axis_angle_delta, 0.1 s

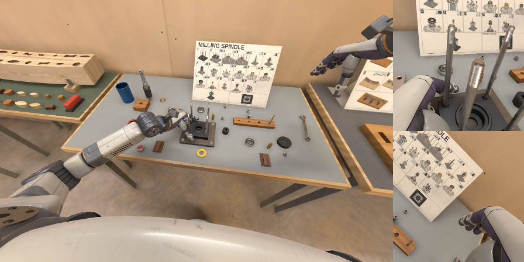R 570 -346 293, 0 0 -100, 99 17 0, 96, tips 15 -12 123, 21 106 124, 4 106 125, -13 107 122, -28 104 102. L 530 75 36, 1 -68 -73, -100 0 -2, 96, tips 15 10 123, 24 -108 124, 6 -103 126, -10 -41 65, -22 -40 58. Camera 125 10 549, 61 8 -79, 13 -99 0

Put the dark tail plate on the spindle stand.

right position: 0.0 0.0 0.0; thumb: 0.0 0.0 0.0; index: 0.0 0.0 0.0; middle: 0.0 0.0 0.0; ring: 0.0 0.0 0.0; little: 0.0 0.0 0.0
left position: -0.2 0.8 0.7; rotation: 0.69 0.10 -0.71 0.3; thumb: 0.0 0.0 0.0; index: 0.1 0.2 0.1; middle: 0.0 0.0 0.0; ring: 0.0 0.1 0.1; little: 0.0 0.0 0.1
